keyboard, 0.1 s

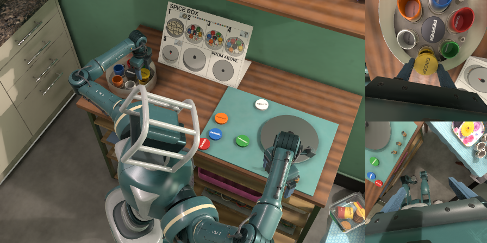R 248 1216 634, 0 100 0, 43 0 -90, 110. L -240 1452 1319, 0 100 0, 50 0 87, 57. Base. Camera 2348, -3 81 58, 100 4 0

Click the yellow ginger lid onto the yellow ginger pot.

L> f3 x10
